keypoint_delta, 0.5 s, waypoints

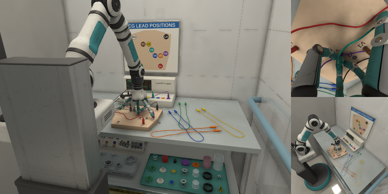R -55 519 1133, 0 100 0, 48 0 88, 21, tips 0 -20 134, 113 -37 129, 11 14 133, -10 14 133, -112 -36 129. Base. Camera 570, -1 35 94, 100 3 0

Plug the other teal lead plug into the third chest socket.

R498485500503500505498500497t500502499i500500500m499500500r500500500l500500500 B500500500
